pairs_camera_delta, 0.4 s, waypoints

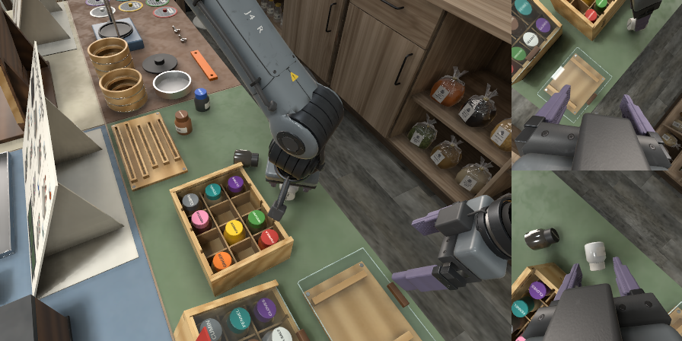R 75 25 693, 6 26 96, 98 15 -10, 60. L 239 123 483, -37 40 84, 54 -64 54, 94. Base. Camera 1415, 1 -64 -77

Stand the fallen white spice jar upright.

R: position x=+2 y=+12 z=+46 rotation rx=+0.0 ry=+0.8 rz=+1.0 | L: position x=+0 y=+0 z=+0 | base forward=+0 left=+0 turn_left=+0.0
